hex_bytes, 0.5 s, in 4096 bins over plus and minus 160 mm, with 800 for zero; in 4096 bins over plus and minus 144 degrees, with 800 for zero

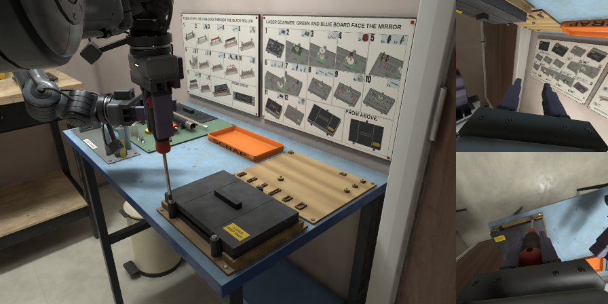R -123 199 549, 0 100 0, -53 0 85, 32. L -141 223 733, 99 0 -11, 11 0 99, 44. Base. Camera 385, -1 41 91, 100 3 0

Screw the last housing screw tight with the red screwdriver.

7DF8378027FE7FEB6CFFA800800800800800800896800800800
